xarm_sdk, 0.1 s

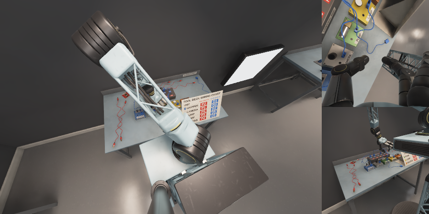R 482 -34 1067, -28 -33 -90, -87 -31 39, 35, tips 0 -30 176, 30 124 157, 0 29 178, -30 125 156. Camera 4 176 1891, 49 -21 -85, -39 -92 0
arm.set_servo_cartesian([481.8, -34.0, 1066.9, 156.7, -11.7, -65.6])
arm.set_gripper_position(197)
arm.move_thumb(0.0, -30.0, 175.7)
arm.move_index(30.3, 124.4, 157.1)
arm.move_middle(0.0, 28.6, 177.7)
arm.move_ring(-30.3, 125.2, 156.3)

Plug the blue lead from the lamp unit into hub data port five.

arm.set_servo_cartesian([467.7, -28.5, 1058.9, 156.2, -16.8, -73.0])
arm.move_thumb(0.0, -30.1, 175.6)
arm.move_index(30.3, 124.7, 157.6)
arm.move_middle(0.0, 29.0, 177.7)
arm.move_ring(-30.3, 125.3, 156.2)
